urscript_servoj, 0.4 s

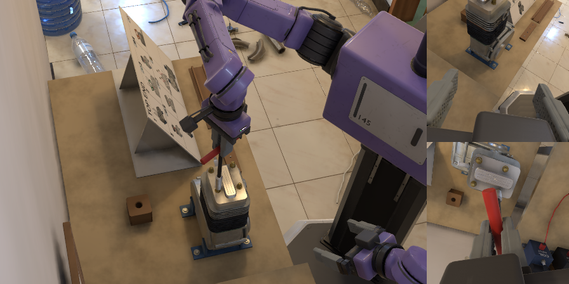R joints 127 58 77 112 71 124 16, 432 -227 460, 0 0 -100, 9 100 0, 13. L joints 106 65 70 124 -27 -53 -47, 395 63 365, -10 -80 -59, -99 13 0, 94. Torso joints 824. Base. Camera 1100 268 1592, -47 -37 -80, -66 75 5
servoj([2.2119, 1.0102, 1.3387, 1.9577, 1.2452, 2.1625, 0.2811]) # right
rq_move(219) # right
servoj([1.8585, 1.1280, 1.2260, 2.1684, -0.4759, -0.9263, -0.8270]) # left
rq_move(0) # left
set_torso([0.824])
set_base([0.000, 0.000, 0.0000])

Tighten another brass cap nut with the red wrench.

servoj([2.2556, 1.0052, 1.2878, 1.9540, 1.2763, 2.1315, -0.6631]) # right
rq_move(225) # right
servoj([1.8592, 1.1288, 1.2264, 2.1692, -0.4751, -0.9269, -0.8263]) # left
set_base([0.000, 0.000, 0.0004])
